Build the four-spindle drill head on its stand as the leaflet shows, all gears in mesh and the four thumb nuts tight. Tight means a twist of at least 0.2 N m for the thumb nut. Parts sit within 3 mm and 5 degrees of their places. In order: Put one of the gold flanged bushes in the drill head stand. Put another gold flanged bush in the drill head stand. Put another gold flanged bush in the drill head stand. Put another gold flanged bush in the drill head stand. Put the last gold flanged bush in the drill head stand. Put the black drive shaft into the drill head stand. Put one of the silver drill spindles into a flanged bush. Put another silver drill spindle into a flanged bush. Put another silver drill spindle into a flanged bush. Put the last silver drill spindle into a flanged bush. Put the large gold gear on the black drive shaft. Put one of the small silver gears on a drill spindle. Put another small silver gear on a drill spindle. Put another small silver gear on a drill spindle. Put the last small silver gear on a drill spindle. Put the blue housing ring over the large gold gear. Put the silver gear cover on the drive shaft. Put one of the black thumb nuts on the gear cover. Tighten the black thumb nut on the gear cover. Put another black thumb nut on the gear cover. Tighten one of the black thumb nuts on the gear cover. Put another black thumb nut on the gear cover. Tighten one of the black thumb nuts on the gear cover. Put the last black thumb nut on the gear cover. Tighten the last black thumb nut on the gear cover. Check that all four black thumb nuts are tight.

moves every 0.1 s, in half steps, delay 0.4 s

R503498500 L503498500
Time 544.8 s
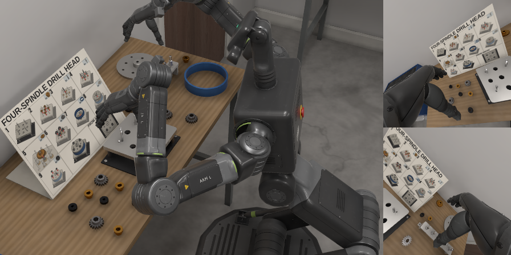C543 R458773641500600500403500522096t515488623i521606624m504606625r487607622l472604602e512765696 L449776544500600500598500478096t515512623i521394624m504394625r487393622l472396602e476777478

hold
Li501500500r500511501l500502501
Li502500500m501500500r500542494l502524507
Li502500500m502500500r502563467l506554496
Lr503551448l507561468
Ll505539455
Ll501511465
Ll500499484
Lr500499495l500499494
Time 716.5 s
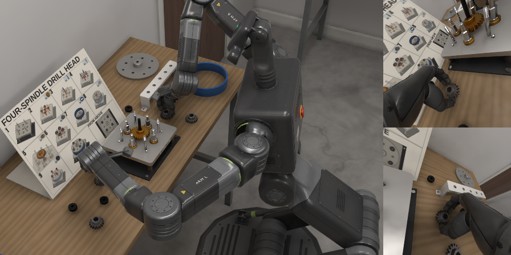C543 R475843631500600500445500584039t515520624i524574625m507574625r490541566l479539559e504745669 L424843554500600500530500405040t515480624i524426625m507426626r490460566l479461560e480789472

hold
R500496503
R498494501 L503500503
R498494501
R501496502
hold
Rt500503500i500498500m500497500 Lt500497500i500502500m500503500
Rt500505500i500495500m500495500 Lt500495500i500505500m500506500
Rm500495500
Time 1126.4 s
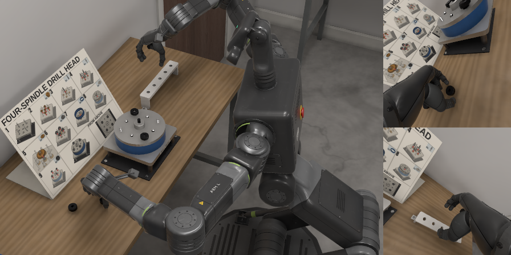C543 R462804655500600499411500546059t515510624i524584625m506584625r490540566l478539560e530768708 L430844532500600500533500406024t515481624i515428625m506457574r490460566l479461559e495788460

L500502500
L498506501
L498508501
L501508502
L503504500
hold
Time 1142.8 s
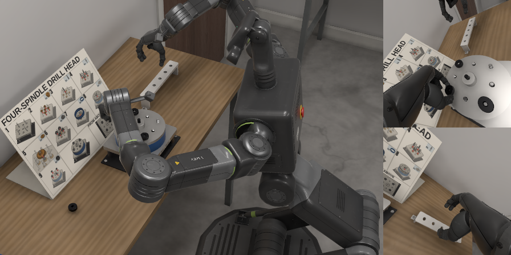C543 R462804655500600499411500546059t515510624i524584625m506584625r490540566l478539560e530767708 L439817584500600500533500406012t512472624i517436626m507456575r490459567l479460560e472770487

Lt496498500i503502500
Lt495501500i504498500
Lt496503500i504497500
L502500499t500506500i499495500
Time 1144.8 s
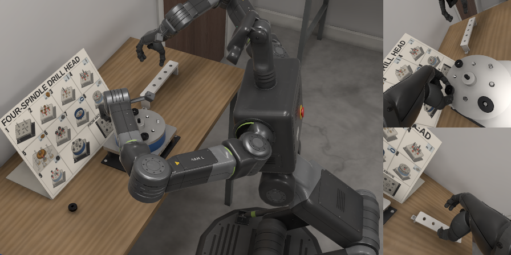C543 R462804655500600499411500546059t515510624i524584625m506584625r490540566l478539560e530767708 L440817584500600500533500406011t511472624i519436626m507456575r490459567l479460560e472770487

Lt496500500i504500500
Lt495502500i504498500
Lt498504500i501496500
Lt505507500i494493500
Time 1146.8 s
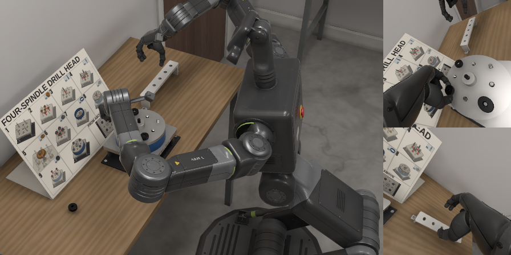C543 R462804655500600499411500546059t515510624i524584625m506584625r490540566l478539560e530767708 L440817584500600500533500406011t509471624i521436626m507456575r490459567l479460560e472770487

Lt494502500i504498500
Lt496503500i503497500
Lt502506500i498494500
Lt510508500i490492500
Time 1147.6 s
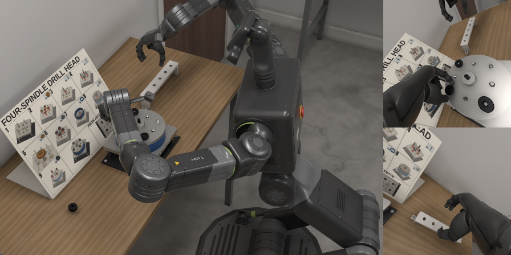C543 R462804655500600499411500546059t515510624i524584625m506584625r490540566l478539560e530767708 L439817584500600500533500406008t498469624i531438626m507456575r490459567l479460560e472770487

Lt501488498i501512498
Lt498489498i501511498
hold
Lt497490498i503510498
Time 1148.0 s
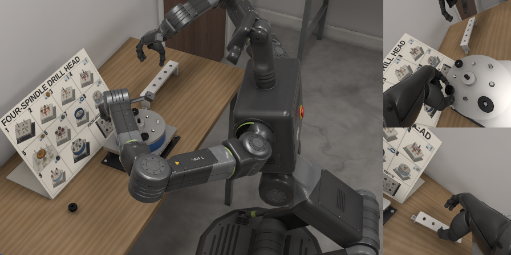C543 R462804655500600499411500546059t515510624i524584625m506584625r490540566l478539560e530767708 L440817584500600500533500406017t516475624i515432625m507456575r490459567l479460560e472770487

Lt496489498i504510497
Lt495488498i505511497
Lt495487498i505512497
Lt496486498i505513497
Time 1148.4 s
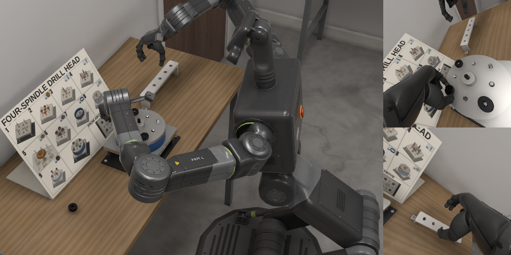C543 R462804655500600499411500546059t515510624i524584625m506584625r490540566l478539560e530767708 L440817584500600500533500406012t515472624i515436626m507456575r490459567l479460560e472770487

Lt498485498i503513497
Lt500486498i501513497
Lt496498500i503502500
Lt495501500i504499500
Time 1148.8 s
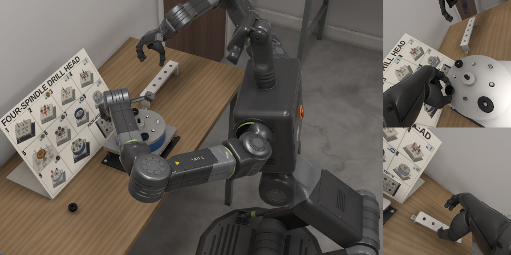C543 R462804655500600499411500546059t515510624i524584625m506584625r490540566l478539560e530767708 L440817584500600500533500406009t507470624i523437626m507456575r490459567l479460560e472770487

Lt495503500i504498500
Lt499505500i500496500
Lt507508500i493493500
Lt515508500i486492500
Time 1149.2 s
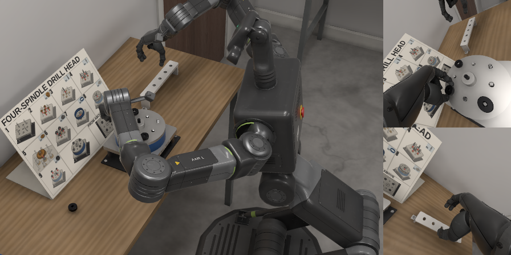C543 R462804655500600499411500546059t515510624i524584625m506584625r490540566l478539560e530767708 L440817584500600500533500406003t501466624i529441626m507456575r490459567l479460560e472770487

Lt517506500i485494500
Lt512501499i490499499
Lt505494499i496506499
Lt502489498i501512498
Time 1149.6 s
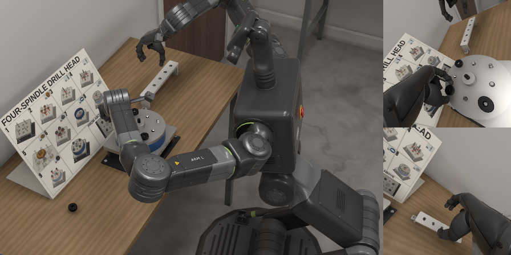C543 R462804655500600499411500546059t515510624i524584625m506584625r490540566l478539560e530767708 L439817584500600500533500406012t502472624i527435626m507456575r490459567l479460560e472770487

Lt501488498i502512498
Lt498490498i502510498
Lt497490498i502510498
Lt495489498i503510498
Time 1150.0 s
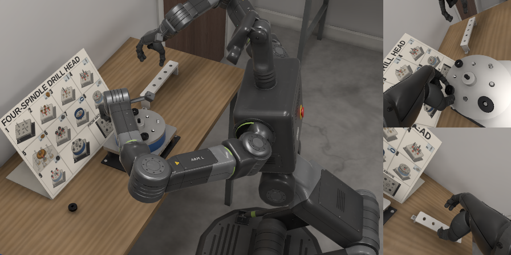C543 R462804655500600499411500546059t515510624i524584625m506584625r490540566l478539560e530767708 L439817584500600500533500406014t516474624i515434625m507456575r490459567l479460560e472770487

Lt495488498i504511497
Lt495487498i505512497
Lt496486498i505512497
Lt497486498i504513497
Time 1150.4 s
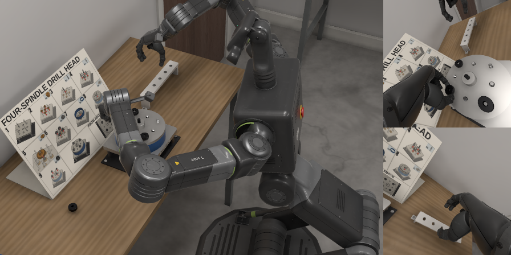C543 R462804655500600499411500546059t515510624i524584625m506584625r490540566l478539560e530767708 L439817584500600500533500406012t514472624i516436626m507456575r490459567l479460560e472770487

Lt499486498i502513497
Lt501487498i500512497
Lt496500500i504501500
Lt495502500i505498500
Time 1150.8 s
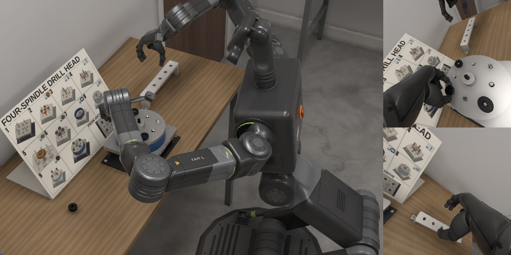C543 R462804655499600499411500546059t515510624i524584625m506584625r490540566l478539560e530767708 L440817584500600500533500406008t506469624i524438626m507456575r490459567l479460560e472770487

Lt496504500i502496500
Lt503507500i496493500
Lt512509500i489492500
Lt517508500i484493500
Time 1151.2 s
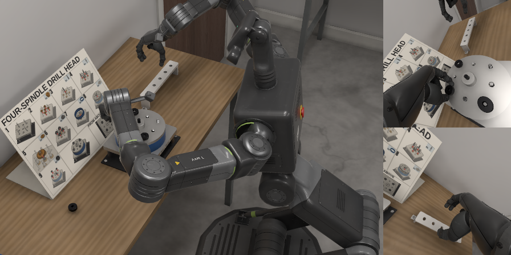C543 R462804655500600499411500546059t515510624i524584625m506584625r490540566l478539560e530767708 L440817584500600500533500406003t500466624i530441626m507456575r490459567l479460560e472770487

Lt514503500i488497500
Lt508497499i494504499
Lt503490498i500510498
Lt501487498i501513498
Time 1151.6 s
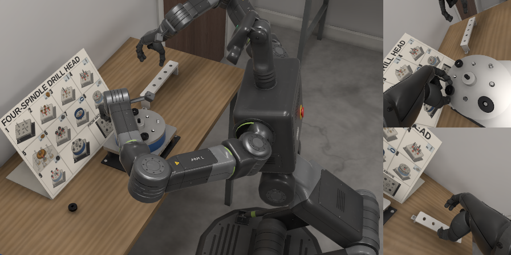C543 R462804655500600499411500546059t515510624i524584625m506584625r490540566l478539560e530767708 L439817584500600500533500406015t506474624i524433626m507456575r490459567l479460560e472770487

Lt498489498
Lt497490498i501510498
Lt496489497i503510497
Lt496489498i505511497
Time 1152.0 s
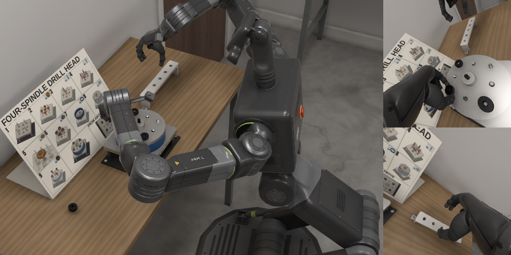C543 R462804655500600499411500546059t515510624i524584625m506584625r490540566l478539560e530767708 L439817584500600500533500406013t516473624i516435625m507456575r490459567l479460560e472770487

Lt495488498i506511497
Lt495486498i505512497
Lt497486498i504513497
Lt498486498i502513497
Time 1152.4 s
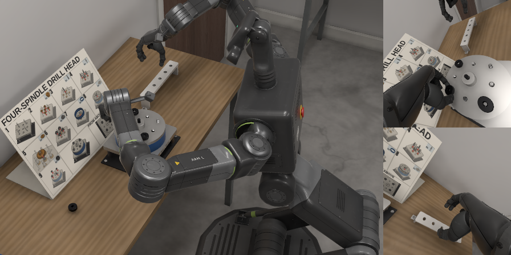C543 R462804655500600499411500546059t515510624i524584625m506584625r490540566l478539560e530767708 L440817584500600500533500406012t513472624i516436626m507456575r490459567l479460560e472770487

Lt500486498i500513497
Lt496498500i503502500
Lt495501500i504498500
Lt495503500
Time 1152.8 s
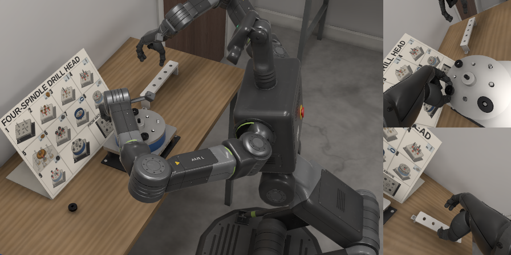C543 R462804655499600499411500546059t515510624i524584625m506584625r490540566l478539560e530767708 L440817584500600500533500406006t505468624i526439626m507456575r490459567l479460560e472770487

L502500499t501506500i499495500
Lt509508500i492492500
Lt516508500i486492500
Lt516506500i486494500
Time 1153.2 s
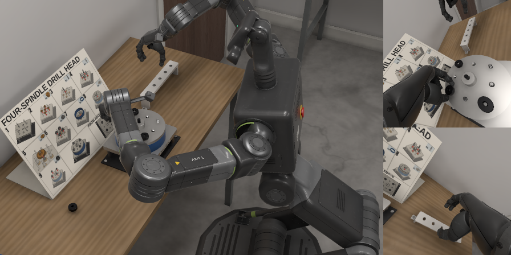C543 R462804655500600499411500546059t515510624i524584625m506584625r490540566l478539560e530767708 L439817584500600500533500406004t499467624i531440626m507456575r490459567l479460560e472770487

Lt510500499i491501499
Lt504493499i497508499
Lt501488498i500513498
Lt498489498i501512498
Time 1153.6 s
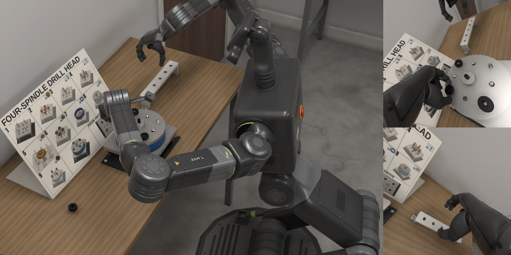C543 R462804655500600499411500546059t515510624i524584625m506584625r490540566l478539560e530767708 L440817584500600500533500406017t510475624i521431626m507456575r490459567l479460560e472771487

hold
Lt497490497i503510497
Lt496489497i504510497
Lt495488498i505511497
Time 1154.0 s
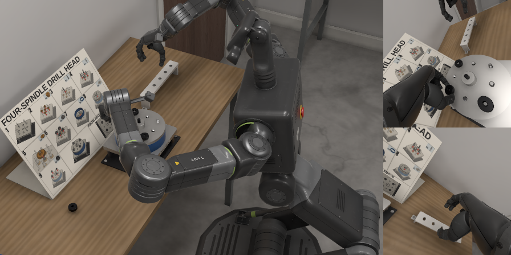C543 R462804655500600499411500546059t515510624i524584625m506584625r490540566l478539560e530767708 L439817584500600500533500406012t516472624i515435626m507456575r490459567l479460560e472771487

Lt495487498i505512497
Lt496486498i505513497
Lt498486498i504513497
Lt499486498i501513497
Lt496497500i503503500
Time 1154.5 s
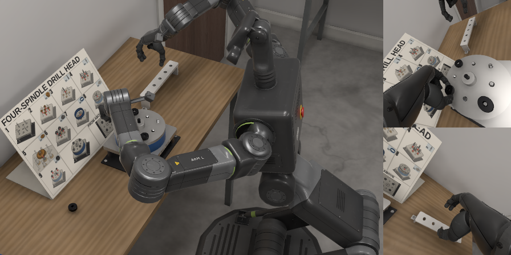C543 R462804655500600499411500546059t515510624i524584625m506584625r490540566l478539560e530767708 L440817584500600500533500406011t511472624i519436626m507456575r490459567l479460560e472771487

Lt495500500i503500500
Lt494502500i504498500
Lt498504500i501496500
Lt506507500i495493500
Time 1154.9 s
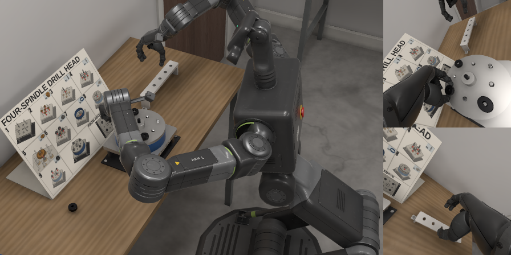C543 R462804655499600499411500546059t515510624i524584625m506584625r490540566l478539560e530767708 L440817584500600500533500406004t503467624i528440626m507456575r490459567l479460560e472771487

Lt514509500i487492500
Lt517507500i484494500
Lt513503500i489499500
Lt506496499i495505499
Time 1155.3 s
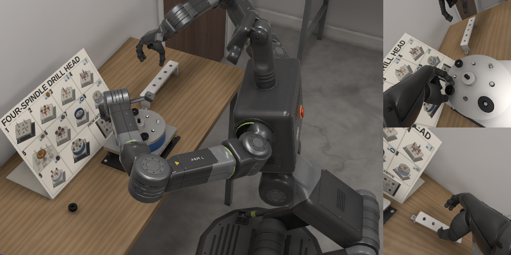C543 R462804655500600499411500546059t515510624i524584625m506584625r490540566l478539560e530767708 L439817584500600500533500406006t497468624i532439626m507456575r490459567l479460560e472771487

Lt502489498i500511498
Lt501487498i502513498
Lt498489498i502511498
Lt497490498
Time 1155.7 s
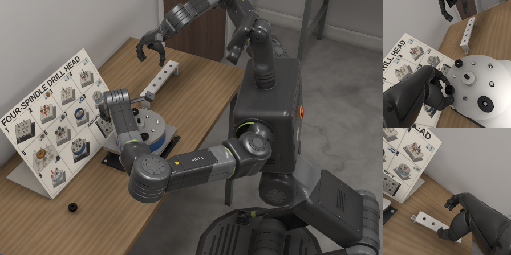C543 R462804655500600499411500546059t515510624i524584625m506584625r490540566l478539560e530767708 L440817584500600500533500406018t515476624i516431626m507456575r490459567l479460560e472771487

Lt496490498i503510497
Lt496489498i505511497
Lt495488498i506512497
Lt496486498i505512497
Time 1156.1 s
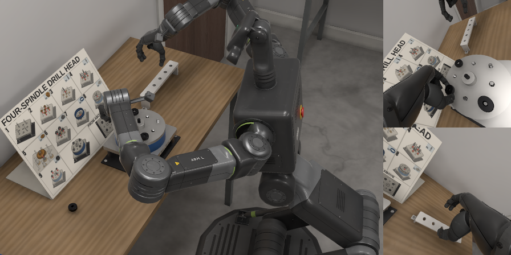C543 R462804655500600499411500546059t515510624i524584625m506584625r490540566l478539560e530767708 L439817584500600500533500406012t516472624i515435626m507456575r490459567l479460560e472771487

Lt497486498i504513497
Lt499486498i502513497
Li500513497
Lt496499500i503501500
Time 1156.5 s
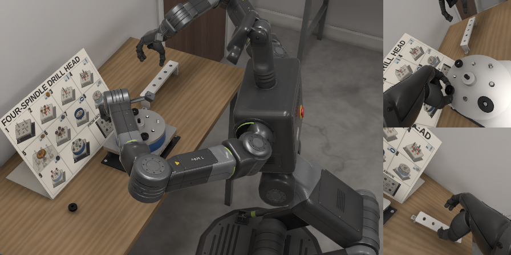C543 R462804655500600499411500546059t515510624i524584625m506584625r490540566l478539560e530767708 L440817584500600500533500406011t510471624i521436626m507456575r490459567l479460560e472771487

Lt495502500i504498500
Lt496504500i503496500
Lt501507500i497494500
Lt510509500i490492500
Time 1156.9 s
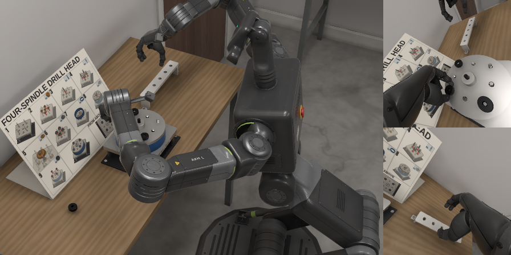C543 R462804655500600499411500546059t515510624i524584625m506584625r490540566l478539560e530767708 L440817584500600500533500406003t502466624i529441626m507456575r490459567l479460560e472771487

Lt516508500i484493500
Lt515504500i487497500
Lt509498499i493502499
Lt504491498i499509498
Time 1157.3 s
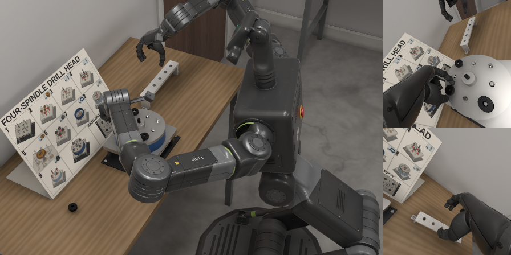C543 R462804655500600499411500546059t515510624i524584625m506584625r490540566l478539560e530767708 L439817584500600500533500406008t498469624i532437626m507456575r490459567l479460560e472771487

Lt501487498i501512498
Lt498489498i501511498
hold
Lt497490497i503510497
